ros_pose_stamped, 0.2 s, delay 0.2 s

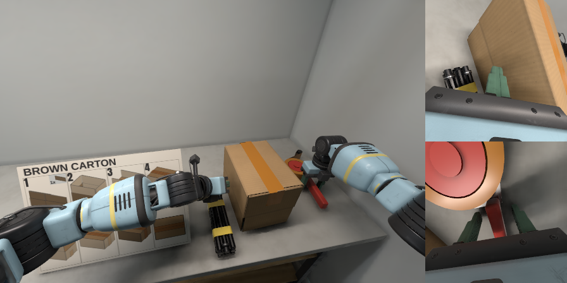R 647 -407 823, 0 0 -100, 1 -100 0, 60. L 574 -46 918, 58 -59 -57, -34 -80 49, 0. Base. Head 0 34. Camera 188 0 1361, 83 0 -56, 0 -100 0
right_pose: {position: {x: 0.6467, y: -0.4074, z: 0.8228}, orientation: {x: -1.000, y: -0.006, z: 0.000, w: 0.001}}
right_gripper: {position: 0.0598}
left_pose: {position: {x: 0.5744, y: -0.0462, z: 0.9177}, orientation: {x: 0.883, y: -0.069, z: 0.351, w: 0.305}}
left_gripper: {position: 0.0000}
base: {forward: 0.0000, left: 0.0000, turn_left: 0.000}
head: {pan: -0.001, tilt: 0.599}

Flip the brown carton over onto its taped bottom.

right_pose: {position: {x: 0.6475, y: -0.4050, z: 0.8670}, orientation: {x: -1.000, y: 0.003, z: 0.006, w: 0.009}}
left_pose: {position: {x: 0.5745, y: -0.0462, z: 0.9179}, orientation: {x: 0.883, y: -0.069, z: 0.351, w: 0.305}}
base: {forward: 0.0002, left: 0.0001, turn_left: 0.000}
head: {pan: -0.002, tilt: 0.600}
